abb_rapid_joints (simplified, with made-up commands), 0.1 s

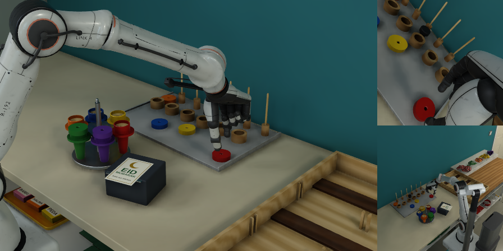R joints 21 23 93 24 44 -78, 709 -157 74, 3 -8 -100, 94 35 1, 37, tips 21 26 177, 22 107 178, 8 62 105, -14 58 93, -31 55 85. Torso joints 426. Base. Camera -351 -1011 779, 66 61 -44, 68 -73 0
MoveAbsJ [21.3,22.6,93.0,23.9,43.8,-77.8], v10, fine, tool0;
g_MoveTo 37.5;
Set_thumb [21.0,25.8,176.6];
Set_index [21.7,107.3,177.7];
Set_middle [8.5,61.9,105.3];
Set_ring [-14.0,57.5,93.2];
Set_little [-30.5,55.3,84.6];
Set_torso [426.2];
Set_base [0.0,0.0,0.0];

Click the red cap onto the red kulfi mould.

MoveAbsJ [21.4,22.8,93.5,24.7,43.0,-78.4], v40, fine, tool0;
g_MoveTo 38.9;
Set_thumb [21.1,23.8,176.6];
Set_index [20.7,108.3,177.7];
Set_middle [8.3,62.1,104.7];
Set_ring [-14.1,57.6,93.0];
Set_little [-29.8,55.4,84.1];
Set_base [-0.1,0.1,0.0];
